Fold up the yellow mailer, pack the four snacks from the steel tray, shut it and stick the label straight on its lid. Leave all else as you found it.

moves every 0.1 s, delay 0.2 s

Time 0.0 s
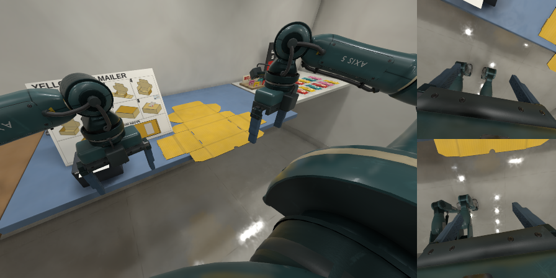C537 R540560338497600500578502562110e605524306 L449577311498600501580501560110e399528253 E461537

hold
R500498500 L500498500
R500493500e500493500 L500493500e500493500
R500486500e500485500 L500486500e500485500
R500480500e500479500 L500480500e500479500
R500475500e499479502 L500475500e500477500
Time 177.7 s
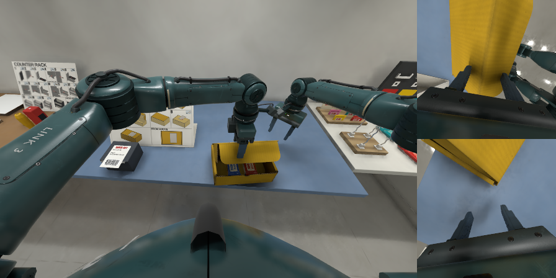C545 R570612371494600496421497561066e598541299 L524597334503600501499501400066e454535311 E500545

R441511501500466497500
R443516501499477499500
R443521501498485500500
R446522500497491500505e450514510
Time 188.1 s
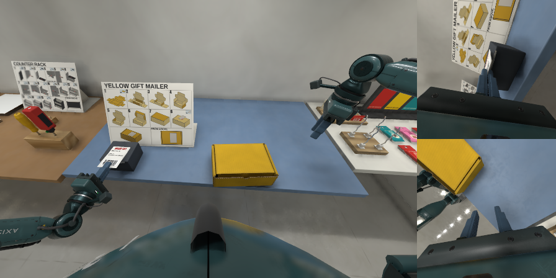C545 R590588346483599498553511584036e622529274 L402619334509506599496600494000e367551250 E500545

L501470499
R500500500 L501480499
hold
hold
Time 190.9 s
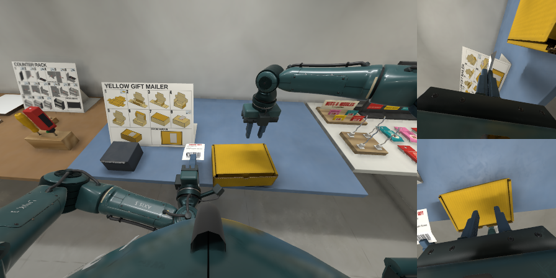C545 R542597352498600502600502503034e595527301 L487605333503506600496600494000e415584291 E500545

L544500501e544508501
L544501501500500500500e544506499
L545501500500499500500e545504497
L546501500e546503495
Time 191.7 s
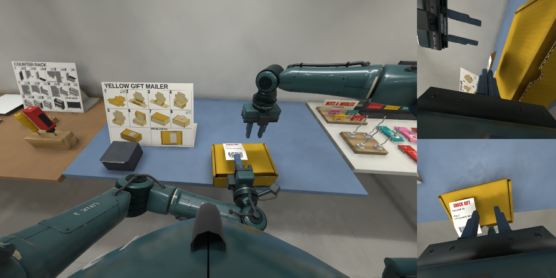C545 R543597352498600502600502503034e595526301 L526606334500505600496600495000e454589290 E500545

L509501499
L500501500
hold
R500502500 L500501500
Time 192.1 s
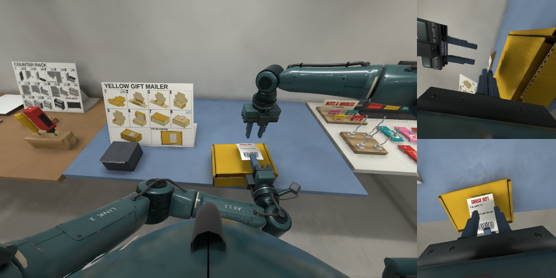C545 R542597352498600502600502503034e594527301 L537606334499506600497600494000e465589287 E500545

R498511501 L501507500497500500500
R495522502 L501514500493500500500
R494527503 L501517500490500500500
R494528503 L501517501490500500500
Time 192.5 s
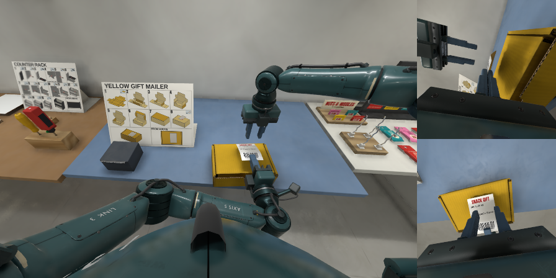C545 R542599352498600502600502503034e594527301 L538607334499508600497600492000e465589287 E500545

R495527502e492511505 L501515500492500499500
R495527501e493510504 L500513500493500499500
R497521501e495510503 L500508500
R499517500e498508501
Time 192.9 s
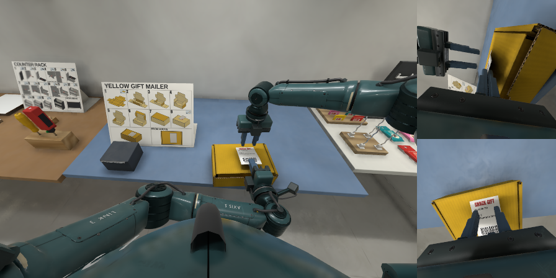C545 R540610353498600502600502503034e591533303 L538614334499521598498598479000e465591285 E500545

R500514500e496506502
R500512500
hold
R500504501 L500499499500500500514
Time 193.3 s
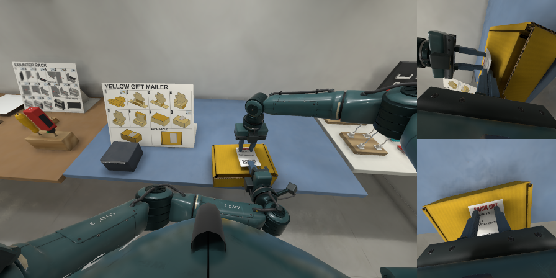C545 R539619353498600502600502503034e589537305 L538617333499524597498597476000e465592285 E500545

L500500499500500500512
hold
L500500500
R500504500 L500500499
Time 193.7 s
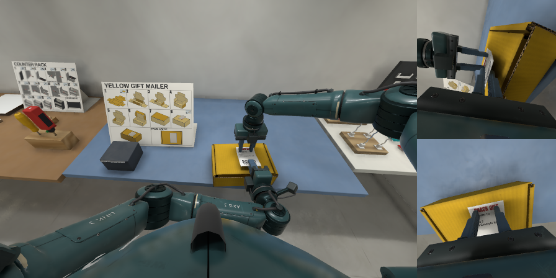C545 R539619354498600502600502503034e589537305 L538616334499524597498597476012e465591285 E500545

L500498493
L500496486
L500495482
R500503499 L498495482500500500509
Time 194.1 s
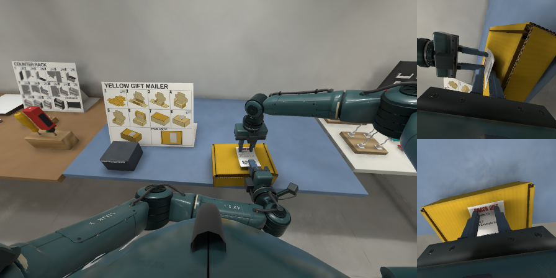C545 R539619354498600502600502503034e589537305 L538616332499524597498597476012e465592285 E500545

R500498493 L487492485
R501493484 L475488489499499500517e477509498
R501492478 L468486490e470515492
R501497477 L467486489500500500510e469518487
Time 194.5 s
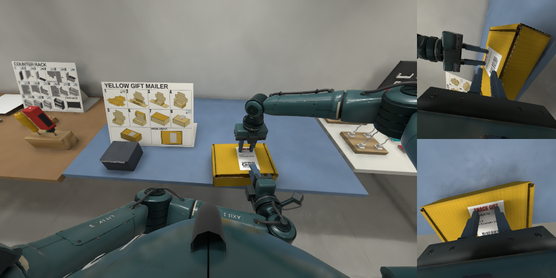C545 R539619352498600502600502503034e589536304 L536613324500524597498597476021e463593283 E500545

R501507485 L467487489e469518484
R501511495 L469488491e472516482
R500509500 L480492494e483510487
R500503499 L493497498
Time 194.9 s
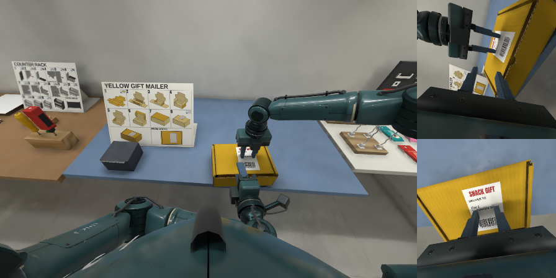C545 R539618344498600502600502503034e594535302 L522607320500525597498597475040e450600279 E500545

R500497492
R501491483
R501491478
R500498476
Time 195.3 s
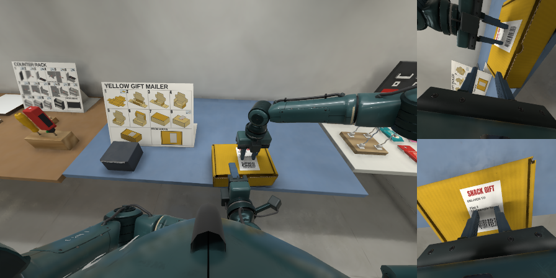C545 R539619343498600502600502503034e594535301 L517605318500525597498597475040e445603275 E500545

R500508485
R500513494
R500510499
R500501501
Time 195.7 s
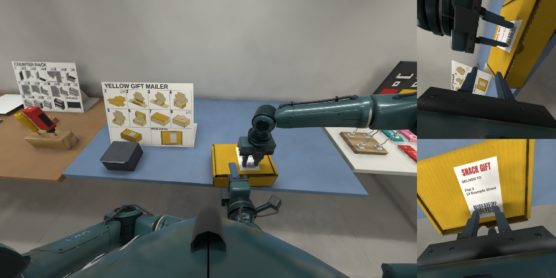C545 R540618334498600502600502503034e598534299 L517605318500525597498597475040e446603276 E500545

R500486503
R501468507500499500504
R509459509e509480492
R520463508500500500506e512481489
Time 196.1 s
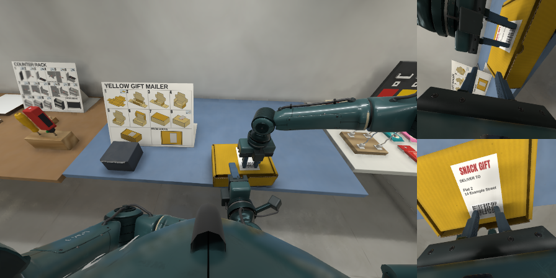C545 R540618334498600502600502503034e598534299 L517605318500525597498597475040e446603276 E500545

R530471508
R537477509499500500506
R540479509
R537482508
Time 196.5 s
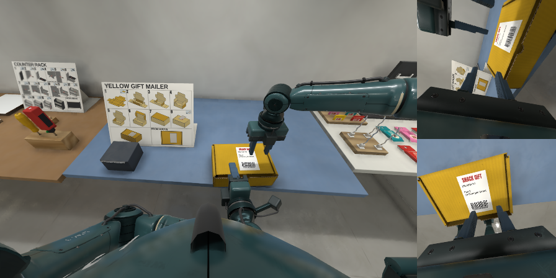C545 R547603338497600502600502503044e604527294 L517605318500525597498597475040e446603276 E500545

R523489504
hold
hold
hold
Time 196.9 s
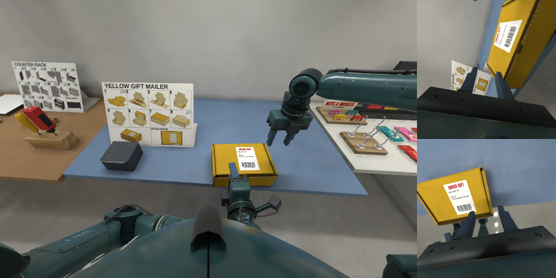C545 R561595341497600502600503504050e611526287 L517605318500525597498597475040e446603276 E500545

hold
hold
hold
hold
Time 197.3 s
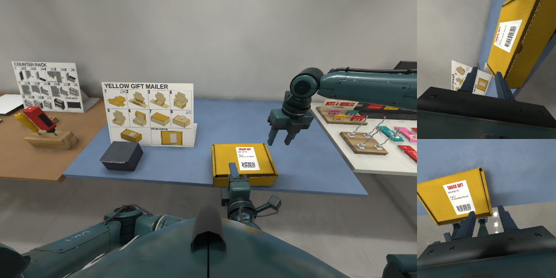C545 R562595341498600502600502504050e611526287 L517605318500525597498597475040e446603276 E500545

hold
hold
hold
hold
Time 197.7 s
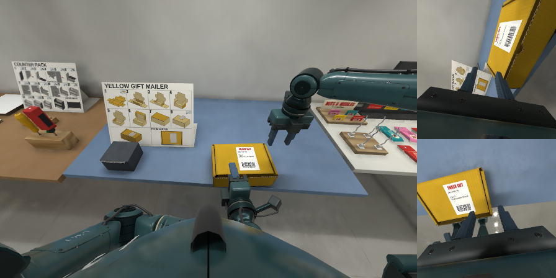C545 R562595341498600501600502504050e611526287 L517605318500525597498597475040e446603276 E500545

hold
hold
hold
hold
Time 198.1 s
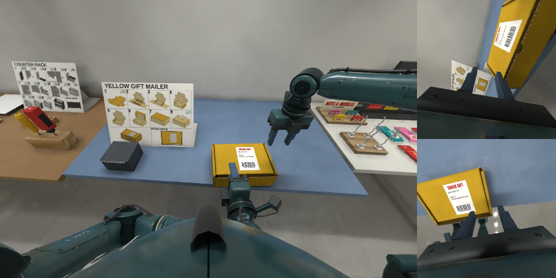C545 R562595341498600501600502504050e611526287 L517605318500525597498597475040e446603276 E500545

done
